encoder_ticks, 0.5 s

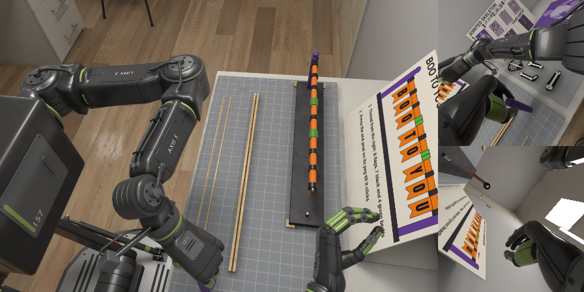R joints 71 9 -45 35 -31 54 5, 734 6 238, 83 55 12, -56 79 27, 6, tips 15 36 124, 21 58 125, 4 58 125, -13 58 122, -28 60 109. L joints 96 9 -84 104 62 -82 71, 441 -98 142, 0 0 -100, -91 41 0, 5, tips 15 -32 124, 16 -61 125, 7 -44 66, -10 -41 58, -21 -40 53. Torso joints 379. Base. Camera 561 -283 844, -16 57 -81, 98 17 -7
2857,2150,1537,2450,1694,2661,2106,6,15,36,124,21,58,125,4,58,125,-13,58,122,-28,60,109,3139,2155,1087,3232,2752,1110,2861,5,15,-32,124,16,-61,125,7,-44,66,-10,-41,58,-21,-40,53,379,0,0,2048

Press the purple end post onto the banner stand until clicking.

2857,2149,1537,2449,1694,2661,2106,7,15,36,125,21,57,126,4,58,125,-13,58,122,-27,60,109,3157,2207,1113,3230,2782,1087,2840,0,18,-53,117,19,-39,117,7,-45,64,-11,-43,55,-21,-42,51,379,0,0,2048
